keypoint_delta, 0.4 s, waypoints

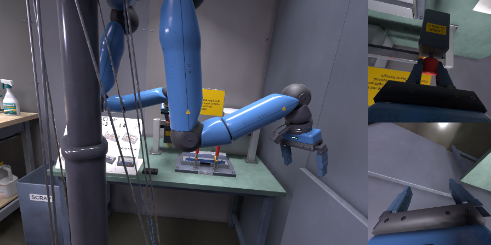R 395 246 539, 35 93 4, -46 14 88, 94. L -56 249 1050, 2 71 71, -100 -1 4, 34. Base. Camera 528, 2 25 97, 100 -8 0

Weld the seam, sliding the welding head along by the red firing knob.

R503502500499500500499499500 L595500496511501499491500499 B500500499
